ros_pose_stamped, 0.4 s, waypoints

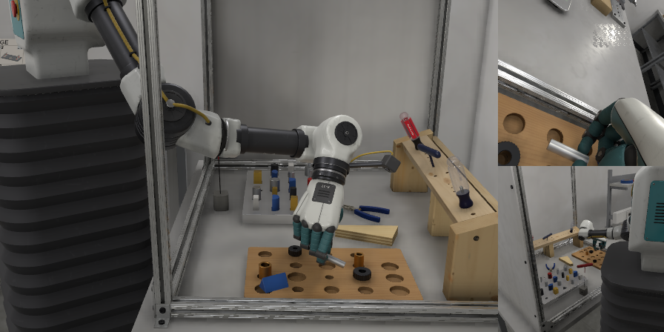R 269 -597 835, -5 5 -100, -74 -67 0, 1, tips 18 34 106, 19 55 108, 6 45 65, -10 42 58, -21 41 52. Base. Camera -284 -1327 1315, 46 83 -32, 87 -49 -1
pose: {position: {x: 0.2694, y: -0.5968, z: 0.8348}, orientation: {x: -0.914, y: 0.404, z: 0.034, w: 0.013}}
gripper: {position: 0.0012}
thumb: {thumb_x: 0.0177, thumb_y: 0.0338, thumb_z: 0.1059}
index: {index_x: 0.0186, index_y: 0.0555, index_z: 0.1079}
middle: {middle_x: 0.0064, middle_y: 0.0446, middle_z: 0.0648}
ring: {ring_x: -0.0096, ring_y: 0.0416, ring_z: 0.0576}
little: {little_x: -0.0215, little_y: 0.0406, little_z: 0.0523}
base: {forward: 0.0000, left: 0.0000, turn_left: 0.000}

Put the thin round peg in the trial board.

pose: {position: {x: 0.2677, y: -0.5981, z: 0.8380}, orientation: {x: -0.943, y: 0.319, z: 0.093, w: 0.015}}
gripper: {position: 0.0000}
thumb: {thumb_x: 0.0177, thumb_y: 0.0352, thumb_z: 0.1046}
index: {index_x: 0.0198, index_y: 0.0517, index_z: 0.1063}
middle: {middle_x: 0.0063, middle_y: 0.0442, middle_z: 0.0650}
ring: {ring_x: -0.0097, ring_y: 0.0417, ring_z: 0.0574}
little: {little_x: -0.0212, little_y: 0.0406, little_z: 0.0522}
